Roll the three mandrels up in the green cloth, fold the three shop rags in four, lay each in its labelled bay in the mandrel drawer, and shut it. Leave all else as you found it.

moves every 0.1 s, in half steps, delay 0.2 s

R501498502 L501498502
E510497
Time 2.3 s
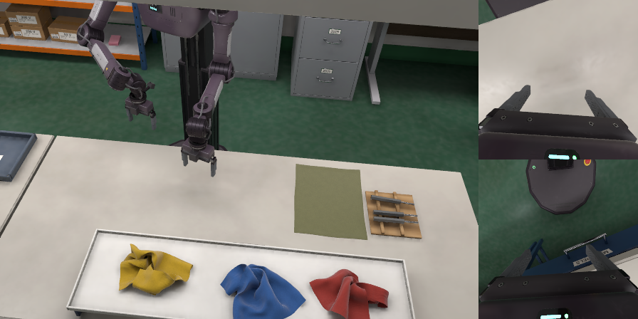C546 R405827617500600500590500456110e353752670 L471818543500600500590500456110e490764631

E535489
E567479
E596470
E609466
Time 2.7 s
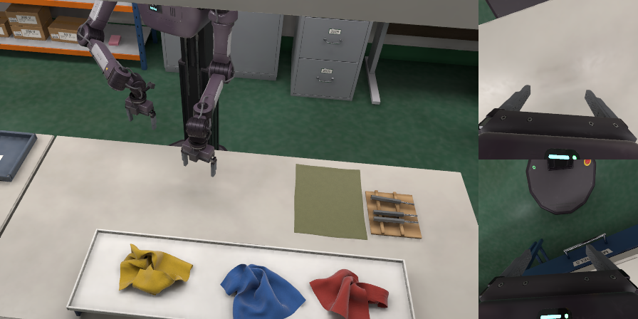C546 R405827617500600500590500456110e353752670 L471818543500600500590500456110e490764631

R500500502 E603467
E579475
hold
hold
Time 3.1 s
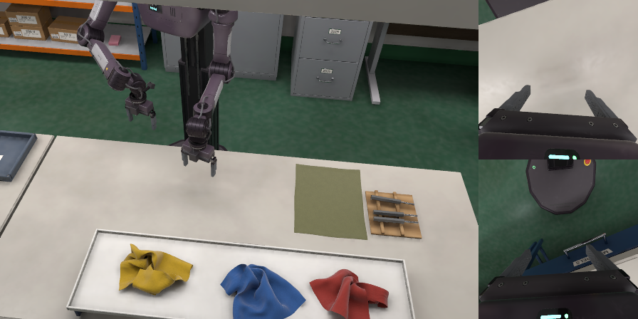C546 R405827617500600500590500456110e353752670 L471818543500600500590500456110e490764631

hold
hold
hold
hold
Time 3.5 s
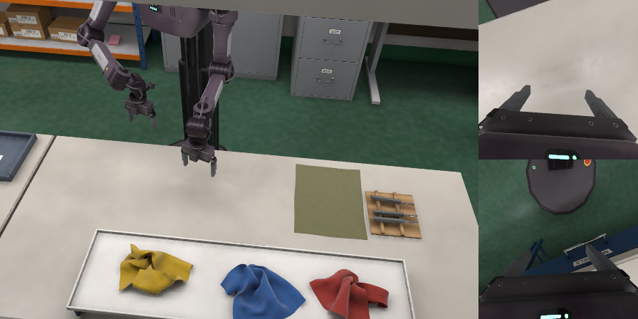C546 R405827617500600500590500456110e353752670 L471818543500600500590500456110e490764631

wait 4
R495488503500494500500e488488490 L499494504500506500500
R489474503500486500500e472474480 L498490506500514500494
R480460505498478499500e455456467 L498484506500522500500
R475452508500472500500e445440460 L498480508500530500490
R472452511500468500500e448436463 L496478507500532500500e504500499
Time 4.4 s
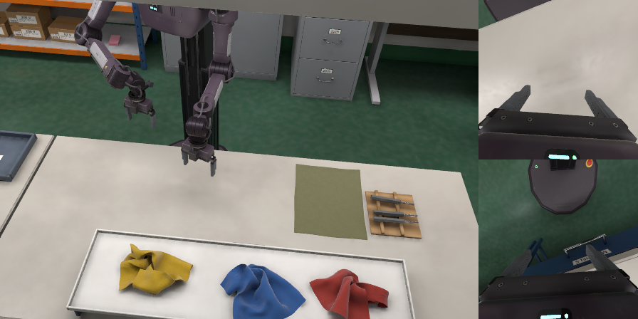C546 R403824617500600500593500462110e347746666 L471816543500600500586500449110e490764632

R472454511500468500500e455440475 L498478508500530500487
R468458510500468500500e462448487 L498478508500530500500
R465460507500468500494e464450494 L498476508500532500496
R462468508502470501500e465452499 L497478510500532500500
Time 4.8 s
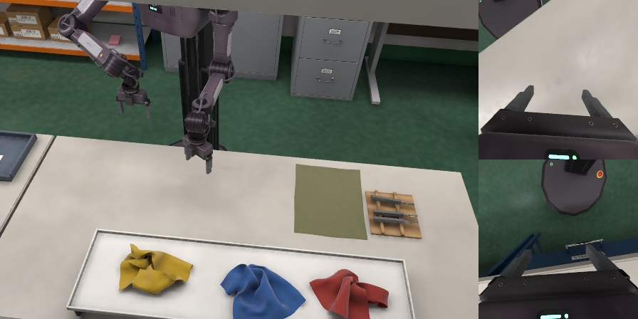C546 R397813619500600499599500485110e336733661 L470812544500600500572500430097e490765632

R460472508502470501490e468450504 L497478510500530500496
R459474507500468500500e468448510 L497478510500530500500
R457474507500468500494e468448512 L496478507498532499496
R457474507500470500500e472450513 L497480510500532500500
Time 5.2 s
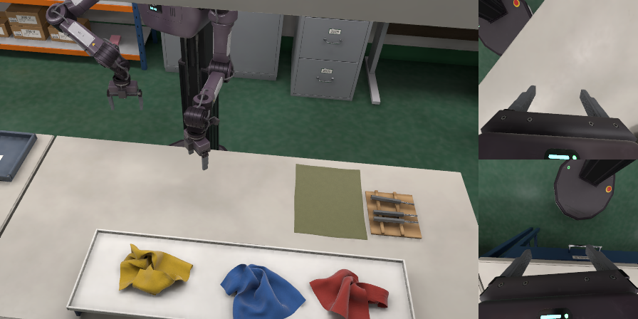C546 R388806620500600500600500509100e329722662 L469807546500600500553500415089e489764634

R457472507500470500496e473450515 L497480510500530500496
R455472506500470500500e476448518 L498480508500530500500
R455472504500468500496e480450519 L498478508500530500496
R455474504500468500500e482452520 L498476506499530502500
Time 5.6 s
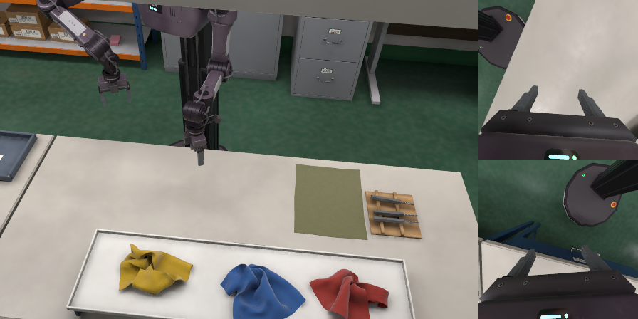C546 R378801622500600500594500533092e322710666 L468803547500600500531500405081e487765634

R457476507500470500496e485456523 L498478506500532500496
R457474507499470502500e486464527 L498478508500532500500
R457474507499470502496 L500478508500530500497
R456476509500470500500 L500480508500530500500
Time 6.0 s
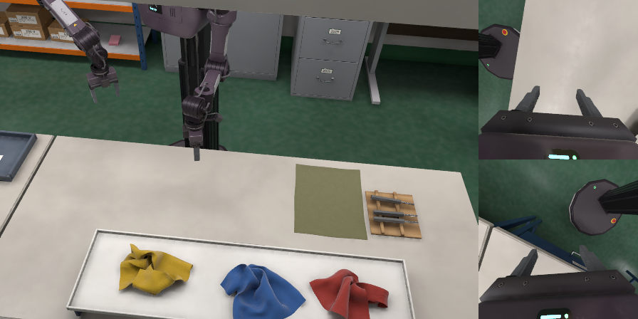C546 R367794622500600499582500557084e319701672 L467797549500600500504500400073e485764635

R457474507500468500496 L498478508500532500496
R457476507500468500500 L500478508500532500500
R457476505500470500496 L500480508500530500496
R457476505499470502500 L498480508500530500500
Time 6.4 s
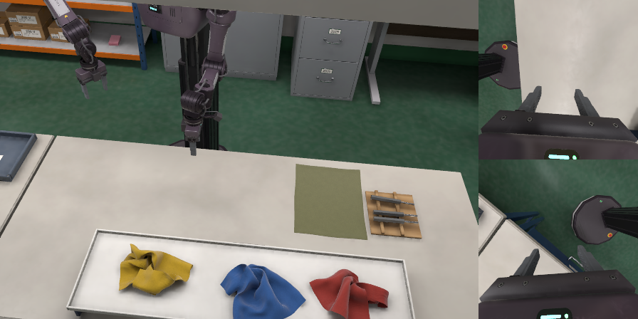C546 R358790624500600499568500573076e317697681 L467793550500600500483500401066e481764635

R461476506499470502500 L498480506500530500500
R470478504500476500500 L501482504500524500500
R479484502502482501500 L501486504500516500500
R489492503 L501492504500508500500
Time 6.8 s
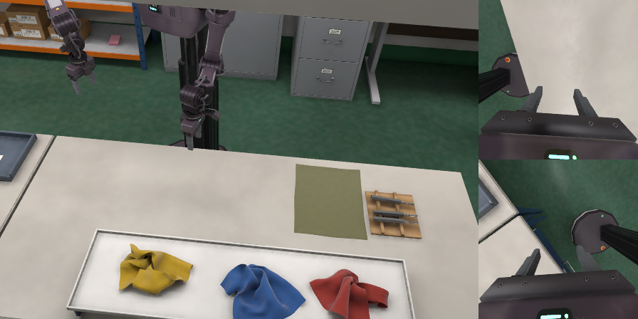C546 R349785625500600499550501587072e316694687 L466789551500600500461500408062e478764635

R499496502500498500503 L501498502500504500503
hold
L504500501
hold
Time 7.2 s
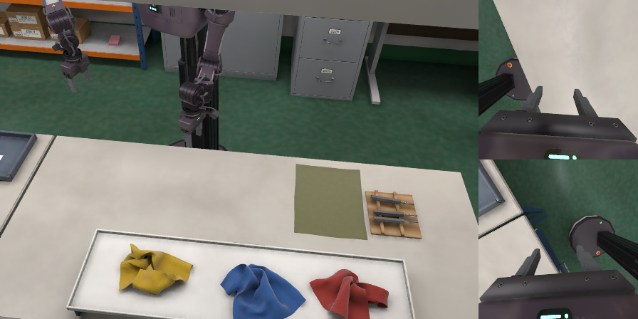C546 R347783625500600500544500590072e316694688 L466788552500600499455500411062e478764635

R502498501499500502496 L502500501500498500495
hold
R504498501500500500500
L504498501500500500505
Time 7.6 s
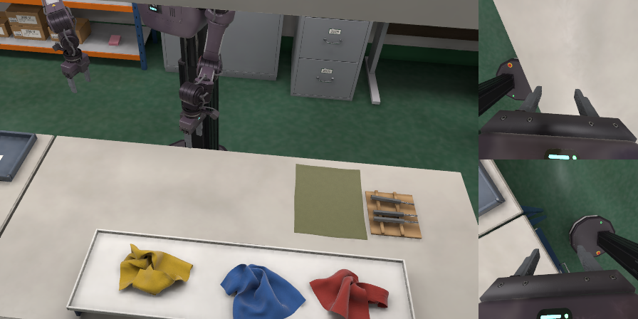C546 R346783625500600500544501590075e316694688 L466788552500600500456500410065e478764635

hold
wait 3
L503500503
hold
hold
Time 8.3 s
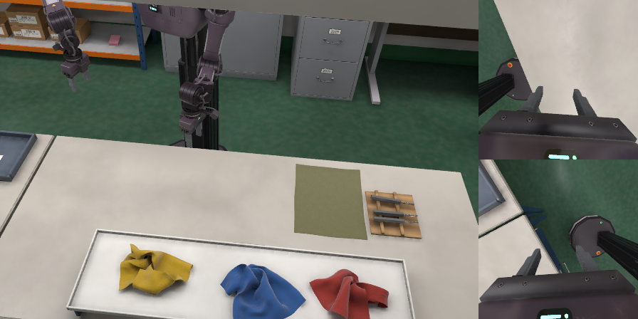C546 R347783625500600500544500590070e316694688 L466788552500600500456500410060e478764635

hold
hold
Le513500497
Le524502496
L504498501e520502495
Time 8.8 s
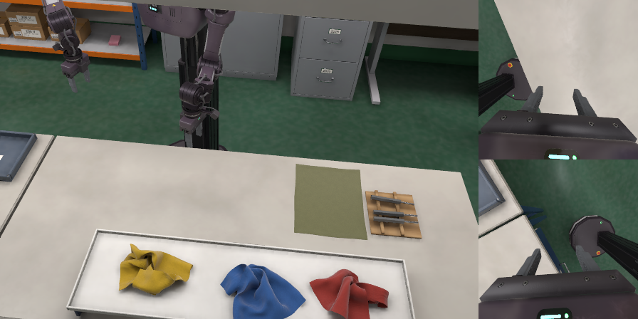C546 R347783625500600500544500590070e316693688 L466788552501600500456500410060e479764635

Le509500496
hold
hold
hold
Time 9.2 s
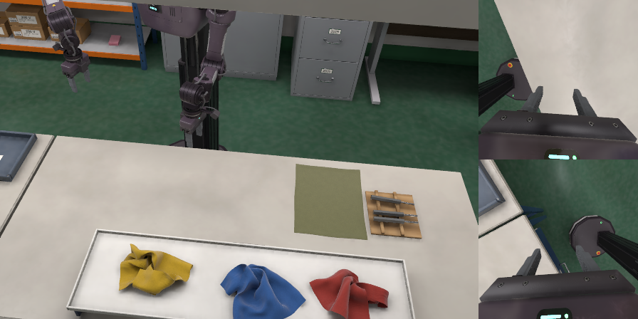C546 R347783625500600500544500590070e316693688 L467788552500600500456500410060e482764635

B500500506
B500500519
R504498501 B500500536
B500500551
B500500560
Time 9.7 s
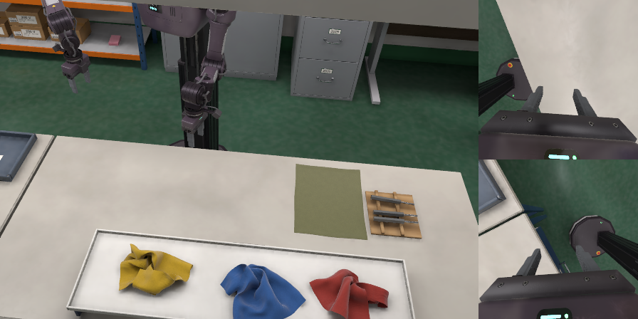C546 R349783621500600500541500591070e316693680 L471788553501600500459500409060e484764637

B500500564
B500500564
B500500559
B500500549
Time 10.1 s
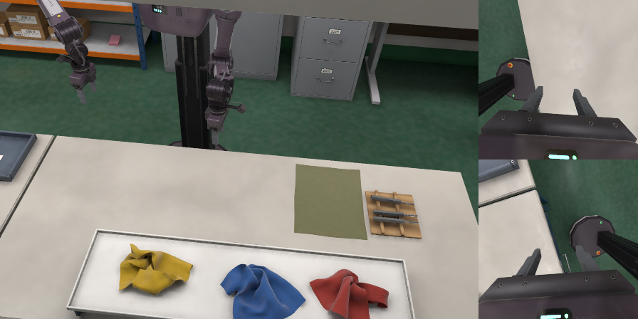C546 R362783603500600500523500597070e318693655 L495788559501600500477500403060e492764644

B500500535
R501498503 B500500518
B500502505
B502506500
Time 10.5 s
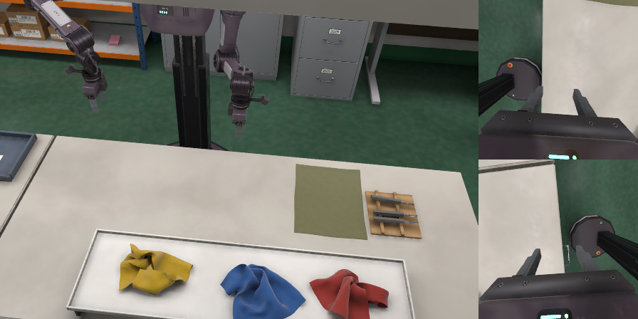C546 R373783592500600500510500600070e322693640 L511788566500600500491500400060e495764649

B504513499
B505520500
B506526500
B508531500
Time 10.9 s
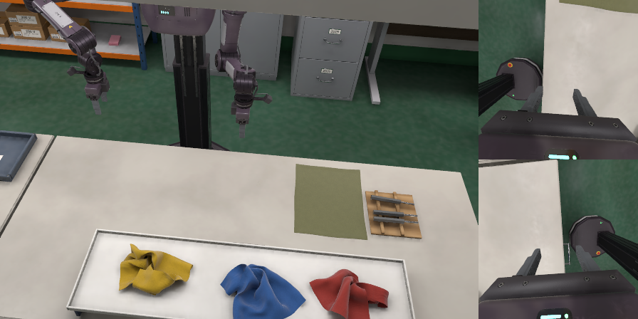C546 R377783591500600500510500599070e327693638 L515787564501600500490500400060e500764647

B510537500
B512543500
B513547500
B513551500
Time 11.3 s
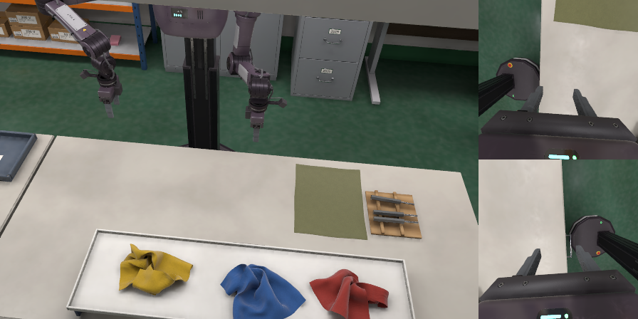C546 R391783586500600500510500600070e342693632 L529788560501600500491500400060e516764642

B514556500
B516560500
B517562500
B517564500
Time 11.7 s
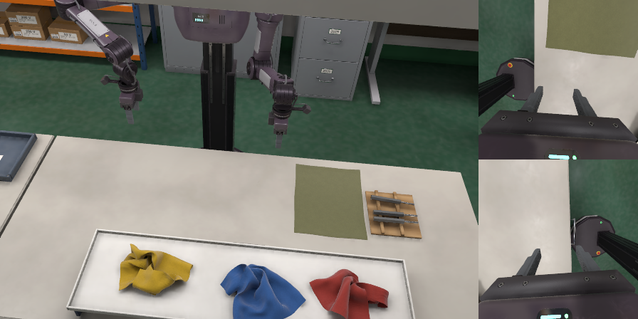C546 R414783577500600500510500599070e366693624 L551788551501600500490500400060e539764633

B517566500
B518568500
B518568500
B518568500
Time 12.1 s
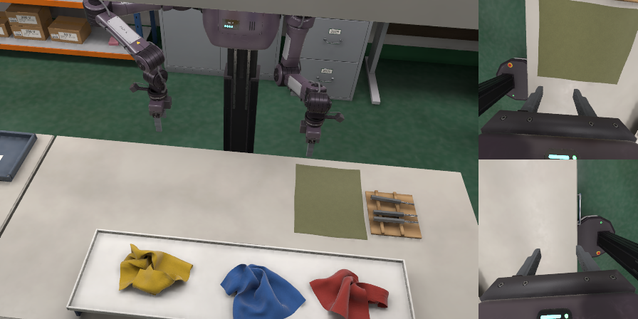C546 R442783567500600500510500599070e394693613 L579788540501600500490500400060e568764622

B518567500
B518566500
B517565500
B516563500
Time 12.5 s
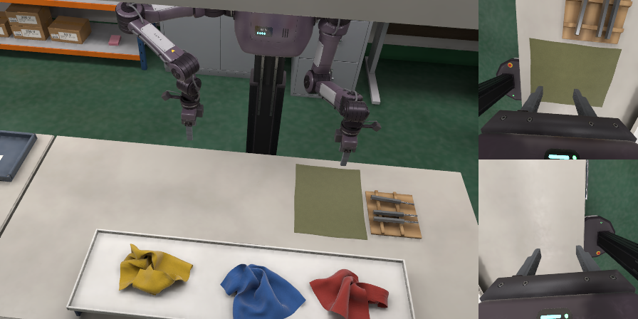C546 R475783554500600500510500599070e423693602 L612788528500600500490500400060e597764611

B515559500
B515555500
B514552500
B512547500
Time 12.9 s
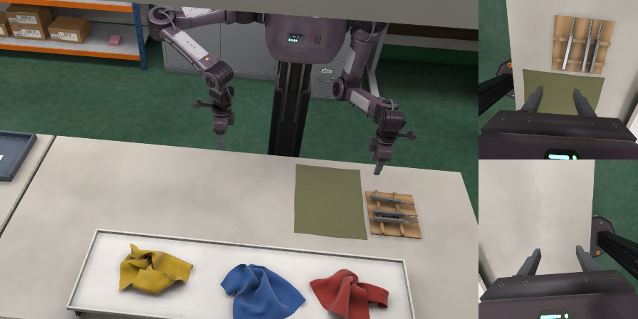C546 R498783546500600500510500600070e449693593 L636788520500600500490500400060e623764602

B511542500
B510537500
B508532500
B506526500
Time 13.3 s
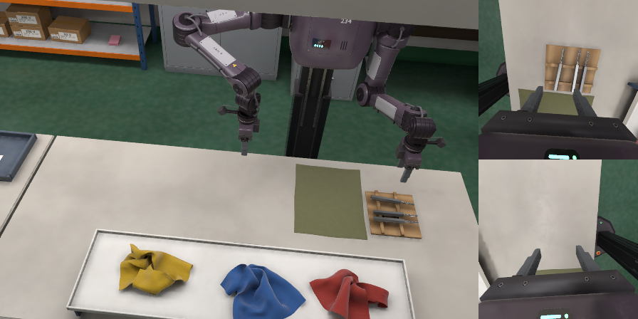C546 R518783538500600500510500600070e468693586 L655788512500600500490500400060e641764595

B505520500
B504513500
B502506500
hold
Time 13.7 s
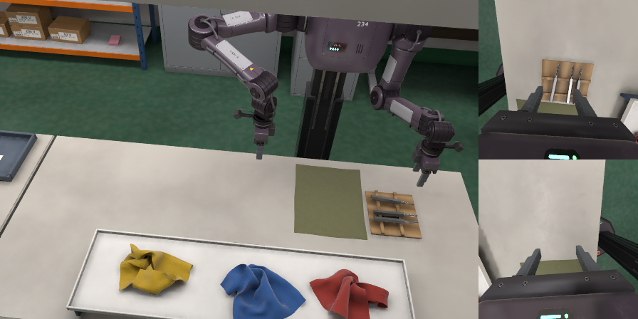C546 R529783534500600500510500599070e477693583 L666788508500600500490500400060e650764592

hold
hold
hold
hold
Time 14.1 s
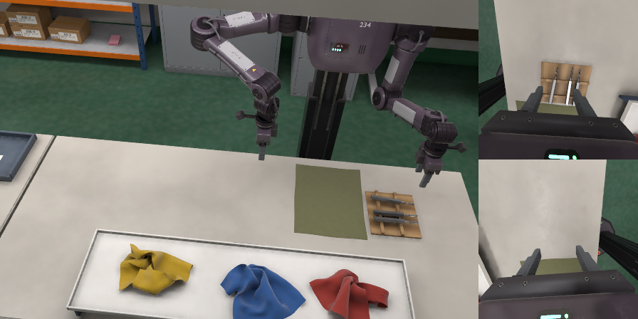C546 R528783535500600500510500599070e477693583 L666788508501600500490500400060e650764591

E498500
E482505
E453514
E419523
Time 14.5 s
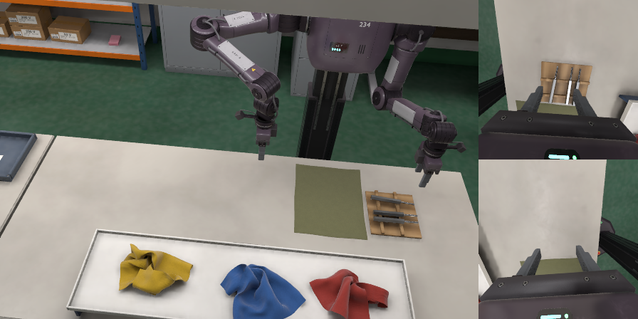C546 R528783534500600500510500599070e477693582 L666788508500600500490500400060e651764591

E393531
E382534
E389532
E413525
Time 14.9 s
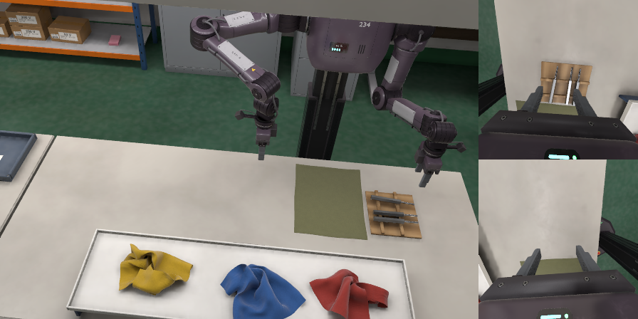C546 R528783534500600500510500599070e477693582 L666788508501600500490500400060e651764591

E448515
hold
hold
hold
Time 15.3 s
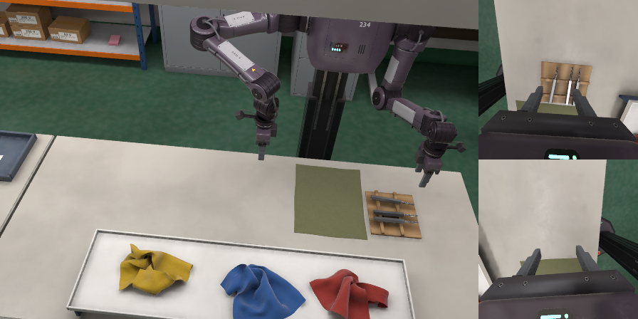C546 R528783534500600500510500599070e477693582 L666788508501600500490500400060e651764591

hold
hold
hold
L491508495
L479518486500500500505
